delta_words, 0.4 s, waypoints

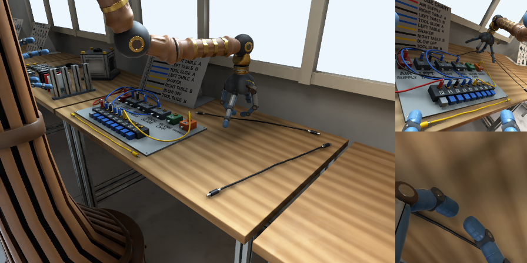R 167 451 1073, 0 100 0, -89 0 45, 16, tips 0 -18 163, 144 0 159, 0 18 163, -145 0 158. L -663 261 1173, 98 -1 19, 5 -95 -32, 195, tips 0 110 179, 110 0 179, 0 -109 179, -109 0 179. Camera 505, 0 44 90, 100 0 0

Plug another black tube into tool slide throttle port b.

R right 6 up 2 away 38 cw 28 open 1t500500500i501500499m500500500r499500499 Lt500501500i500500500m500500500r499500500
